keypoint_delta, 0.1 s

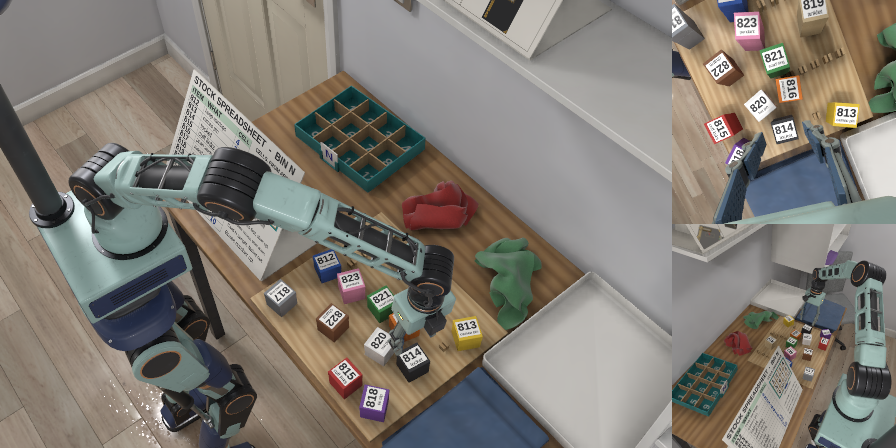R 100 1319 707, -6 99 11, 87 0 49, 66. Base. Camera 2251, -3 80 60, 100 4 0

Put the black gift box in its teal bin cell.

R502520492500499500501499500
